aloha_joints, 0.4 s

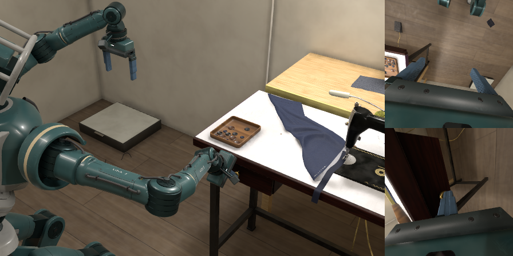R joints 64 75 -80 93 56 -40 -54, 558 -468 33, 66 -8 -75, -75 0 -66, 0. L joints 111 -4 -72 53 98 -115 62, 479 -39 344, 0 0 -100, 0 100 0, 110. Torso joints 181. Camera -511 -1137 1045, 66 52 -54, 61 -79 -1
[1.938, -0.063, -1.261, 0.932, 1.716, -2.009, 1.086, 1.00, 1.118, 1.312, -1.394, 1.629, 0.970, -0.695, -0.951, 0.00, 0.181]

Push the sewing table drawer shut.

[1.938, -0.063, -1.261, 0.932, 1.716, -2.010, 1.086, 1.00, 1.104, 1.403, -1.384, 1.745, 0.949, -0.702, -0.908, 0.36, 0.181]
